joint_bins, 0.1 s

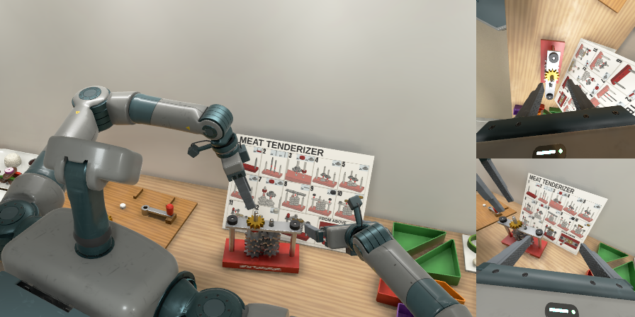R joints 95 77 -98 128 -111 32 -156, 608 -273 227, 65 53 -54, 63 -78 0, 128. L joints 98 23 -87 106 -92 77 33, 602 -25 227, 22 -27 -94, 78 62 0, 62. Torso joints 729. Base. Camera -460 -565 1169, 73 39 -57, 49 -87 2

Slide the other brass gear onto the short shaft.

128 128 128 128 128 128 128 255 128 138 129 135 128 128 123 123 128 128 128 128
